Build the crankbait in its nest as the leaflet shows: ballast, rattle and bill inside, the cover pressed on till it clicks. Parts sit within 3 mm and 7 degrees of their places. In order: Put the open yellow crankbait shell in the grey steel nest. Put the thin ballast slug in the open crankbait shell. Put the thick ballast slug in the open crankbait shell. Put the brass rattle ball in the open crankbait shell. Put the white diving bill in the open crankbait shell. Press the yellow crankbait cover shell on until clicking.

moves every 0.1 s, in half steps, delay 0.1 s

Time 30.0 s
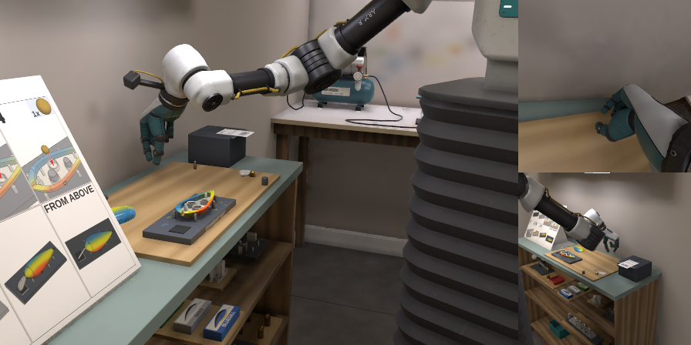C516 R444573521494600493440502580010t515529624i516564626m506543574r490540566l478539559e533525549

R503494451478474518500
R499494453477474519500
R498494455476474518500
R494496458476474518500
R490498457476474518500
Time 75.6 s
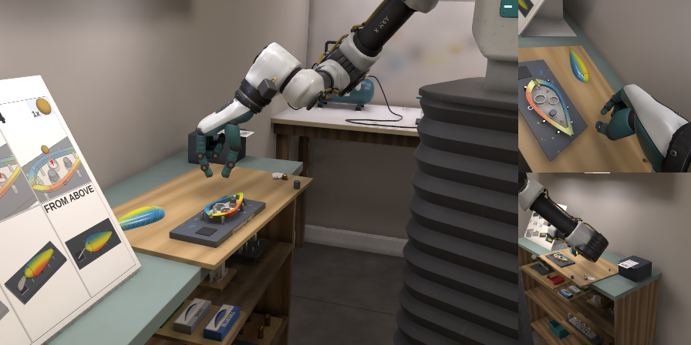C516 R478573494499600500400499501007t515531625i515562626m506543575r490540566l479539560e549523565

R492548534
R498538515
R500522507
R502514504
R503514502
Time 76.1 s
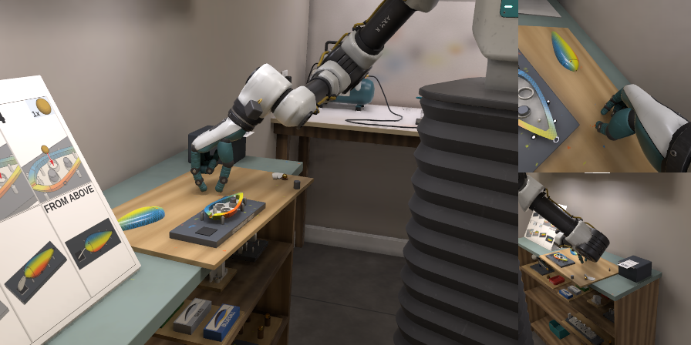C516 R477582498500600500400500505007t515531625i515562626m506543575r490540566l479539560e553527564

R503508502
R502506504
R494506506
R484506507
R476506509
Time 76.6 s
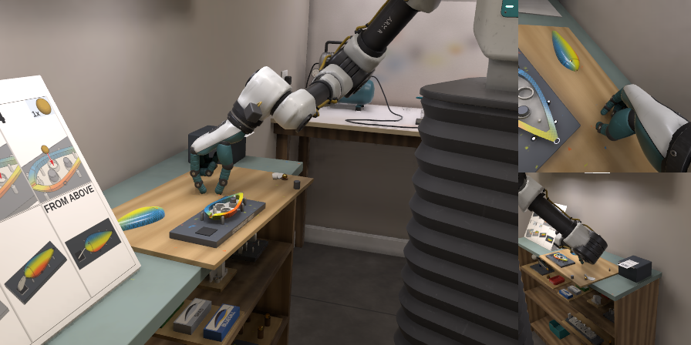C516 R475582498500600500400500505010t514527625i515561625m506543575r490540566l479539560e552528563

R472506509t502505499
R472506509t502508499
R474506508t502509498
R476506509t502510498
R476506509
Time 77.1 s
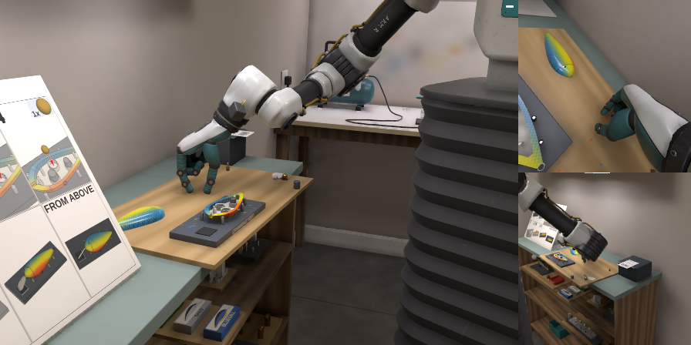C516 R469582498501600500400501505006t515531624i516559625m506543574r490540566l479539560e548528561

Rt501507499i499503501
R496502507i499505501
R503492506i499506501
R502478508t500501499i499507501
R503458506t499497500
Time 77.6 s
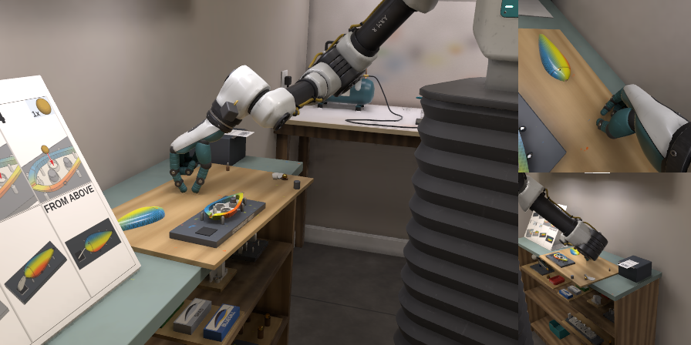C516 R466581499500600500400500505001t516537623i515563625m506543575r490540566l479539560e547526561

R503446506t499495501i500500501
R503458506i500498500
hold
hold
hold
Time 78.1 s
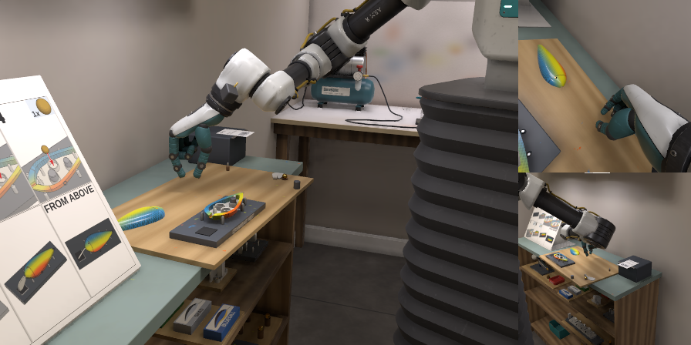C516 R466574499500600500400500505006t515532624i515562626m506543574r490540566l479539560e541517565

hold
R513482501508490502500t500494500i500505500
R525468493515476502500t500482500i500517500
R540466479524462502500t500471500i499529500
R553474468526452503500i500525500
R563484458525446505500
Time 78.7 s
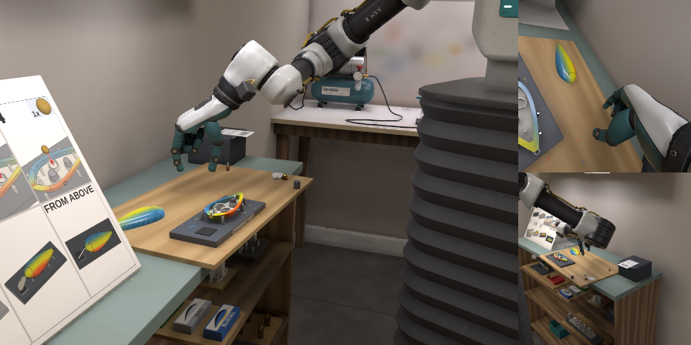C516 R472569495497599513402499482043t515507625i515588626m506543575r490540566l479539560e544521564

R567488456522442506500
R570492455515440506500t500498500
R571496458507438504500
R571504460498438499500
R569510464492438493500
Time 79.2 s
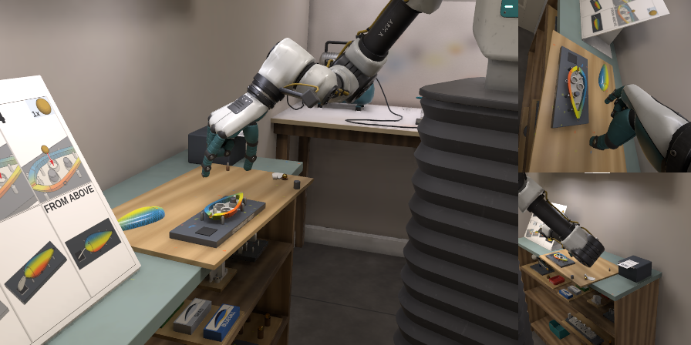C516 R489568483484597518424500435051t515502625i515592626m506543575r490540566l479539560e556530562

R565514468487440486500
R564518470485442478500
R565528463485446473500
R563538458485452473500
R554548462489468480500
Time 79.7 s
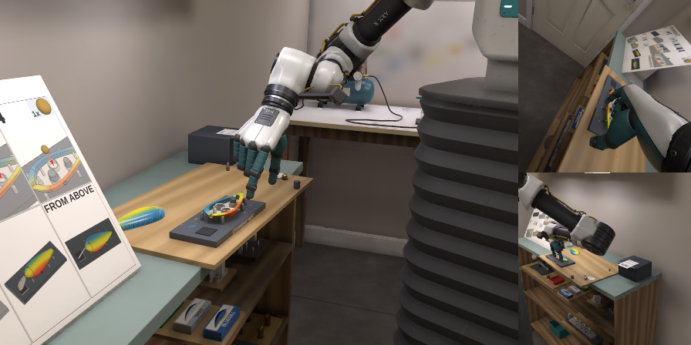C516 R505575473495600502463500407051t515502625i515592626m506543575r490540566l479539560e552523568

R541554473494484490500
R525550489
R510536499
R494520506
R489506507
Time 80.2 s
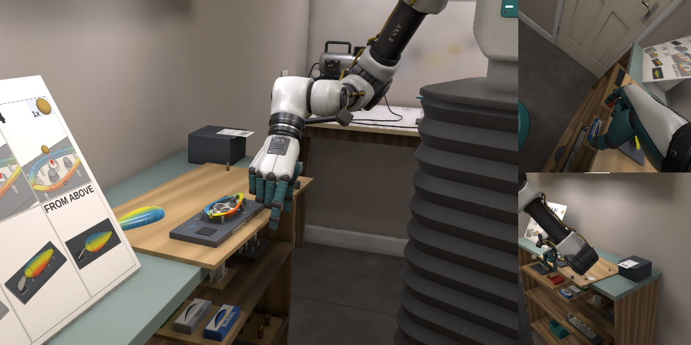C516 R510584469500600500469500405051t515502625i515592626m506543575r490540566l479539560e563535560

R484500507
R486498508500500500500
R486500508
R488500509
R491500508t494500500
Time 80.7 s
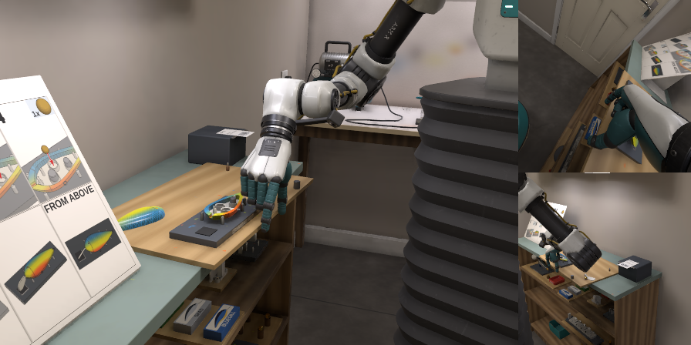C516 R506585470500600500469500405051t521502625i515592626m506543575r490540566l479539560e559533561

R494500506t491500500
Rt491501500
Rt492505500i499495500m500500499r500500499l500500499
Rt493511500i500490500m500500497r500500497l501500497
Rt493515500i500485500
Rt493510500i500491500m500500497r500500497l501501497
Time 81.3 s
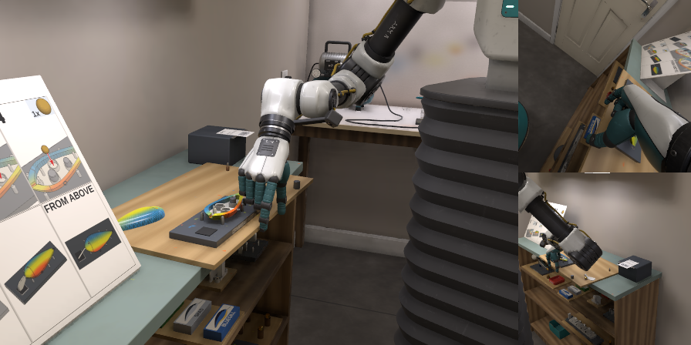C516 R506585470501600500469500405044t523506625i516586626m506543573r490540564l479539558e559532561

R495500504t492501500i499500500m500500497r500500497l501501497
R489500507t492496500i499505500m500500497
R485500510t492495500i499506500m500500497r500501498l500501498
R481500510t492495500i499507500
R483500509t493495500m500501500r500501500l500500501
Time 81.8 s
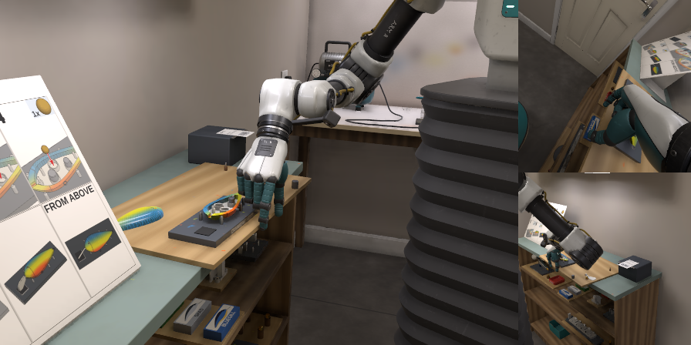C516 R504585471501600499469500405039t522510625i516584626m506543568r490541560l479540554e557531562

Rt493495499i499505499m500500502r500500502
Rl500499502
Rt493496499m500500502r500500502l500500502
Rm500500502r500500502l500500502
Rt493495500i499503500
Ri498503500m500500502
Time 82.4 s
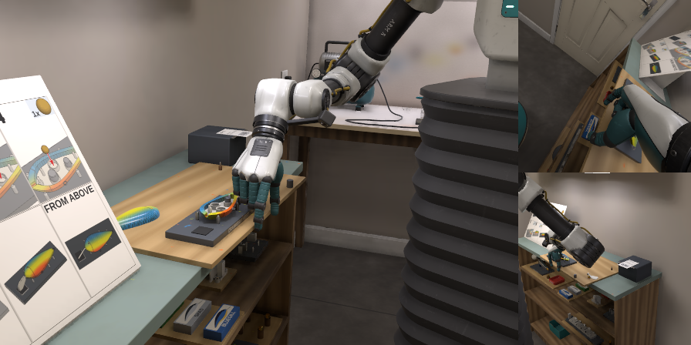C516 R503585471501600499469500405044t523507625i517588626m506544571r490541563l479540557e556531562

R496498507r500500501
R490498510l500500501
R481498512
R476498514
R476498514
R476498514
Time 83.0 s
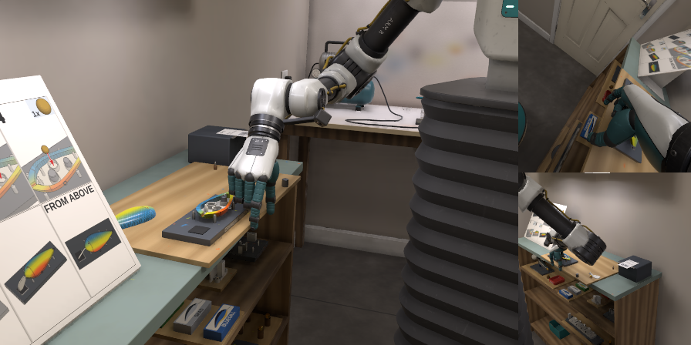C516 R500585472501600499469500405045t522506625i517588626m506544572r490541564l478540558e552528563

R477496512
R483496509
R493496505
R509494501
R520486498
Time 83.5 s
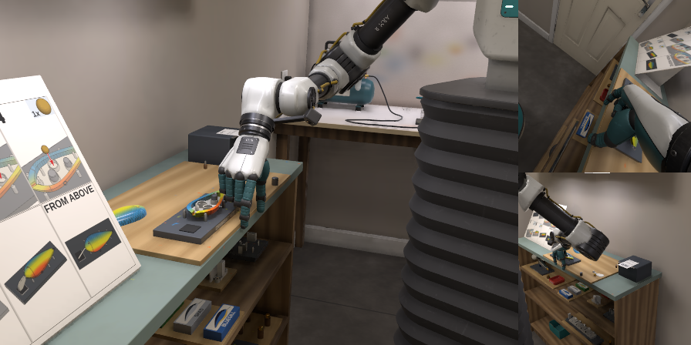C516 R497585473501600499470500405046t520505625i517588626m506544572r490541564l478540558e551526563

R521464500
R514442504t498498500i500502500m500500502r500500502l500500501
R507436508
R505446507
R503468506l501499501
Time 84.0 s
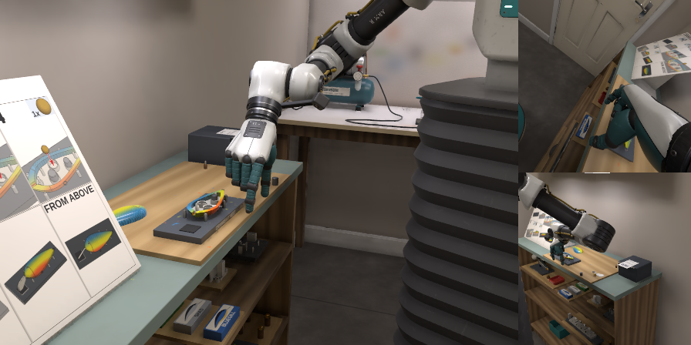C516 R500575473500600500470500405051t515502625i515591626m506544574r490541566l478540559e542512570

Rr500499500
hold
hold
R502494508
R502492508502502501500t500504500i500495500
R492486509502514501500t500510500i500489500
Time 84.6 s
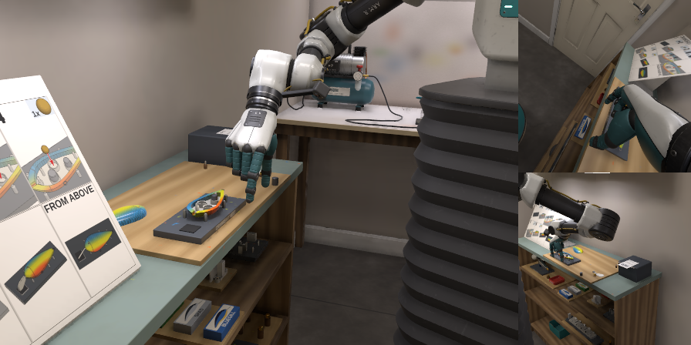C516 R500573472500600500470500405051t515501625i515592626m506544574r490540566l479539560e540510570

R479480509500526500500t500510500i500489500
R467476513499542502500t500510500i500490500
R460478518499552502500t500508500i500495500
R460482525502558501500t500502500i500495500l500500499
R463488532502560501500t501515498i502482497m500500498r500501498l500500498
